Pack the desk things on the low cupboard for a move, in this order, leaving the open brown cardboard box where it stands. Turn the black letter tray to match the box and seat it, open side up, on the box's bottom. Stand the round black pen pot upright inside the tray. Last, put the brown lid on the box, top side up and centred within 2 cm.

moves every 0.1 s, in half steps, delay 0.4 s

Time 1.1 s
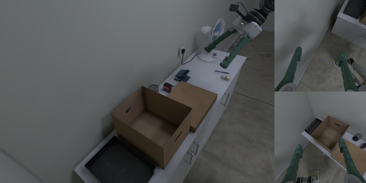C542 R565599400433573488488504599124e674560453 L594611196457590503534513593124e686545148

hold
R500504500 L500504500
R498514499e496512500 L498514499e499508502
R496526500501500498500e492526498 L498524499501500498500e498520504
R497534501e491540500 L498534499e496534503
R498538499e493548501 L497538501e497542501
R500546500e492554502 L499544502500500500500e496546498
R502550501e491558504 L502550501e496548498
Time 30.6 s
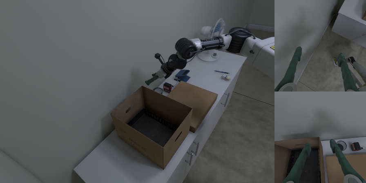C542 R501672467444572541559500581073e614609453 L592626196459591504534511593124e691552156

R540594556498506499505
R532604542496506498500
R524608531497508496500
R517606518497508496500e474508493
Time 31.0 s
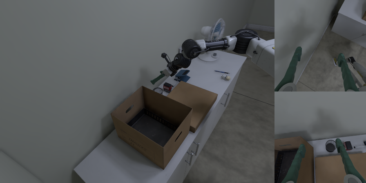C542 R514687485447574542562500579106e628617460 L592625196459591504534511593124e691552156

R510598510499506497500
R504572505498504499500
R504550500498504499500
R502524501
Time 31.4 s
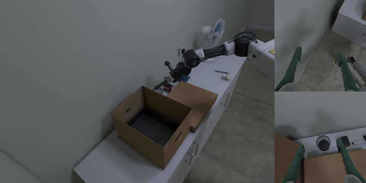C542 R520710493451576543566500575110e627620459 L592625196459591504534511593124e691552156

hold
hold
hold
R493512505
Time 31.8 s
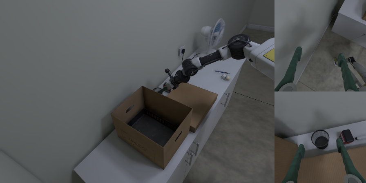C542 R521721493453577544568500573110e623622458 L592626196459591504534511593124e691552156

R484528512
R479544518
R473552524
R471556525
R472552523
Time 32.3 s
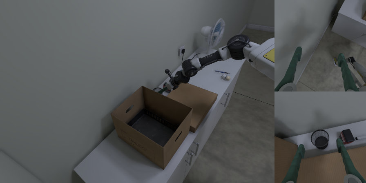C542 R520722494453577544568500573110e621623457 L592625196459591504534511593124e691552156

R478542520
R483530514
R492516507
hold
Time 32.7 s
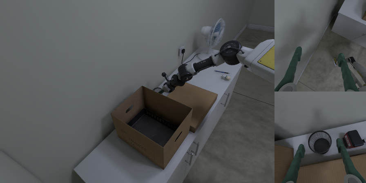C542 R514735500453577544568500573110e608631450 L592626196459591504534511593124e691552156

hold
R501500498500500500460
R500500500500500500460
R500500500500500500460
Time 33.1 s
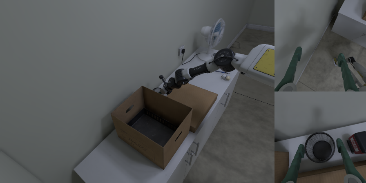C542 R511740502453577544568500573110e604635447 L592626196459591504534511593124e691552156

hold
R500500500500500500462
hold
hold
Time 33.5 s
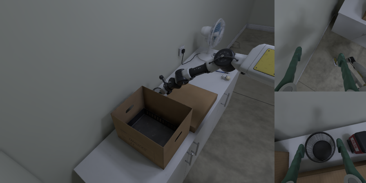C542 R511740502453577544568500573109e605635447 L592626196459591504534511593124e691552156

hold
hold
hold
R501480498
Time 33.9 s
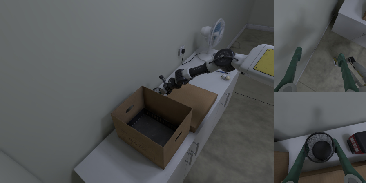C542 R511740502453577544568500573080e605635447 L592626196459591504534511593124e691552156

R500458496
R499436493
R499420488
R497408480
R495404468e529452518
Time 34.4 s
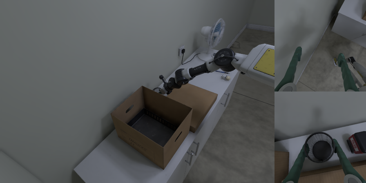C542 R511738502453577544568500573080e607632449 L592626196459591504534511593124e691552156

R494404456501498498500e526454514
R493404446501496498500
R494406444
R492404443498498499500
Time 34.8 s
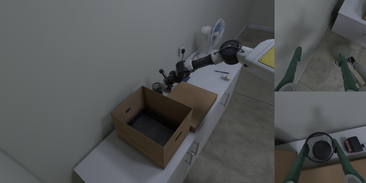C542 R511720498453577544568500573080e614622454 L592626196459591504534511593124e691552156

R492402443498496499500
R492404443
R490408438500498500500
R487414432500498500500e478464486
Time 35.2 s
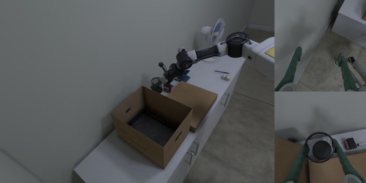C542 R510702488452576543567500575080e618617456 L592626196459591504534511593124e691551156

R482432424501496498500
R477452421
R477476433500498500500
R484492455500498500500
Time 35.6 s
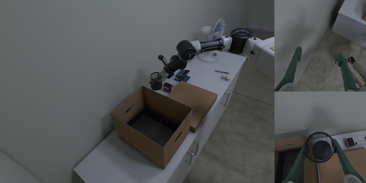C542 R508681476451576541565500576080e618612456 L592626196459591504534511593124e691551156

R492500477
hold
R501500498
hold
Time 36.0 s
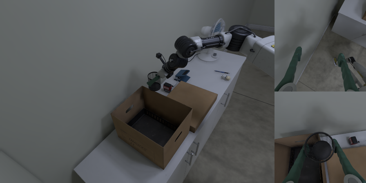C542 R503670459450576541563500578080e610605451 L592626196459591504534511593124e691551156

R497500496
R492500485
R486500467
R476502444500498500500
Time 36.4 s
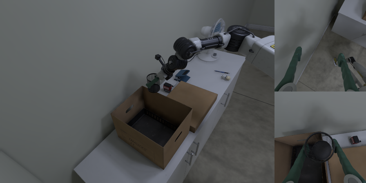C542 R503670457450576540562500578080e609605450 L592625196459591504534511593124e691551156

R468502424e452482463
R462502411498496499500e442482455
R459506407e439488449
R463526417500496500500e446498453
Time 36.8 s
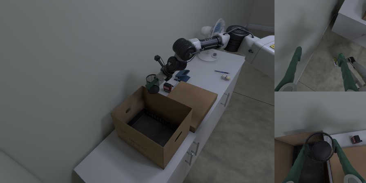C542 R500670452450576540562500578080e605604447 L592625196459591504534511593124e691551156

R469550431
R482576458
R493596483
R501602498
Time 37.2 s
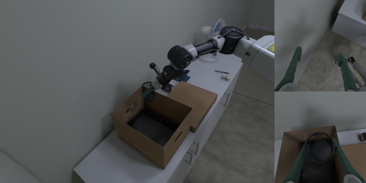C542 R492672433449577538560500580080e592602437 L592626196459591504534511593124e691552156

R502602501e494542499
R502602501e493542496
R501602498e490544493
R500600500e491546491
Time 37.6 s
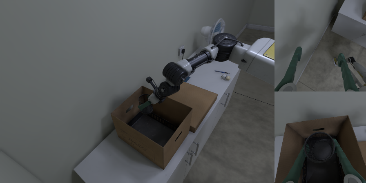C542 R488690425449577538560500580079e587610433 L592626196459591504534511593124e691552156

R502594501e491546488
R502580501e494540490
R502570501e493536487
R500556500
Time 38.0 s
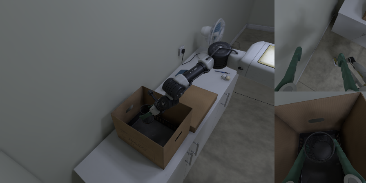C542 R488710425449577538560500580079e585617431 L592626196459591504534511593124e691552156

R501552498
R500544500
R500536500500500500526
R502520501
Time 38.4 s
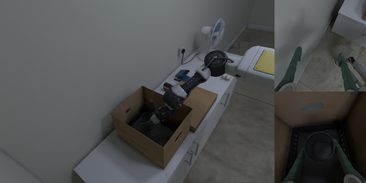C542 R488728426449577538560500580079e583626428 L592625196459591504534511593124e691552156

hold
R502502501
hold
hold
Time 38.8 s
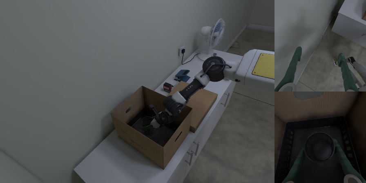C542 R488738426449577538560500580080e581632425 L592626196459591504534511593124e691551156

hold
hold
R498492499 L500496500
R496478500499500502500e513498509 L502482501e504486500
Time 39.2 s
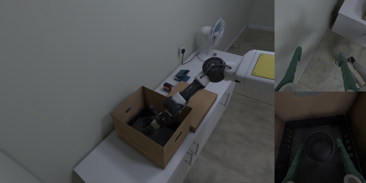C542 R489739426449577538560500580106e581633425 L592626196459591504534511593124e691551156

R494458499e523494512 L502462501499500502500e506466501
R496444500e525484509 L504448502e510452503
R497440501501500503500e524478506 L504444500499500502500e511448506
R499450502e521474500 L503452499e507448504
R498454499e517470493 L500458500e505446503
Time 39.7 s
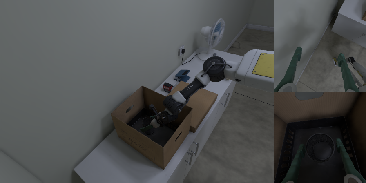C542 R488733425448576538560501580106e584632427 L592621196458591504534512593124e692548157

R498460499e515472490 L498462499e504446505
R500462500e516472488 L500460500e506448506
R503466499e517474486 L502464501e506450506
R503468499e518478483 L500466500e503448506
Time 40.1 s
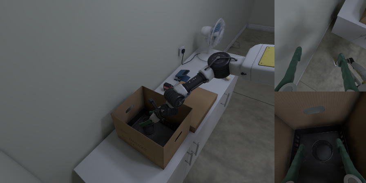C542 R487721425447576538560501580106e588626427 L593610196458590503534512593124e693537158

R504480500499500497500e518484476 L496474498e496448507
R507498499e517494468 L494490499501500498500e490454506
R509516500500500496500e510508481 L494506499502500496500
Re505510496
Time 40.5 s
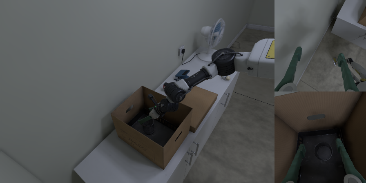C542 R487714426447576538560501580106e590621424 L593602196458591503534512593124e694528159

R502506501
hold
hold
R507480499501498503496
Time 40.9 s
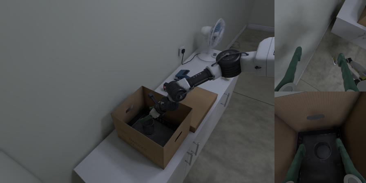C542 R489714425449577538560500580106e593620418 L592601196460591504534511593124e692519161

R508458502501500503487
R513430505500500500500
R522408505498500499480
R527392508
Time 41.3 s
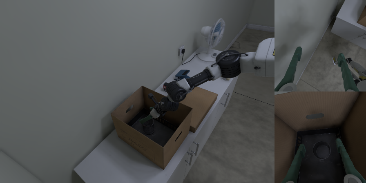C542 R489712426448577538559500581106e594620420 L592601196459591504534511593124e692519160

R529390509499500502487
R534400514501502512500
R541422517501502523494
R540452519500504534500
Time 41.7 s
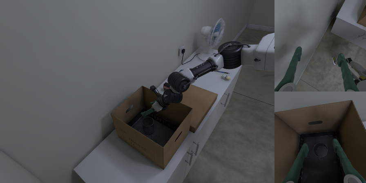C542 R494694427448577538559501581081e599612430 L592601196459591504534511593124e692519160

R539476521500504538495 L501498503
R533490518500502534500
R527492512500502530500
R522492510499500527500
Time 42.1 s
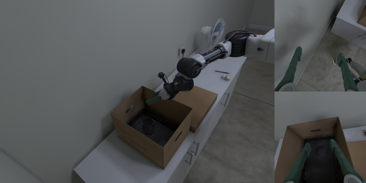C542 R501678429439569539559508580068e607607440 L592601196459591504534511593124e692519160

R522492510499500527496e541490525
R522492510498502524500e529488518
R520494509499502522500e521496511
R519496510500500521500
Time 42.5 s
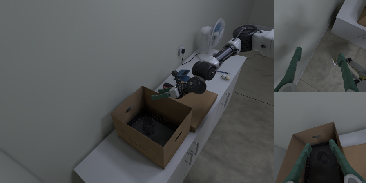C542 R508675433424551540557524579063e624607452 L592601196459591504534511593124e692519160

R518492510500500521496
R519494510500502521500
R519494510501502523500
R519494510501500523500
